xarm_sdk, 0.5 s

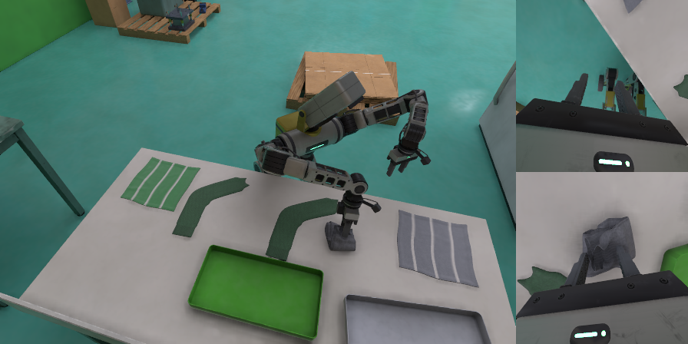R 470 -108 850, 20 -16 -97, 77 -59 26, 50. L 370 220 913, 0 0 -100, -11 -99 0, 50. Base. Camera 853 -671 1822, -60 30 -74, 46 89 0
right.set_servo_cartesian([469.8, -108.3, 849.7, 165.2, 0.0, 52.5])
right.set_gripper_position(387)
left.set_servo_cartesian([370.1, 220.2, 912.7, 180.0, 0.0, -6.4])
left.set_gripper_position(384)
base.move(0.0, 0.0, 0.0)

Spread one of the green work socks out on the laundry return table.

right.set_servo_cartesian([456.9, -180.6, 883.7, 169.7, -0.3, 49.9])
left.set_servo_cartesian([359.0, 126.9, 905.9, 178.9, -0.2, -8.6])
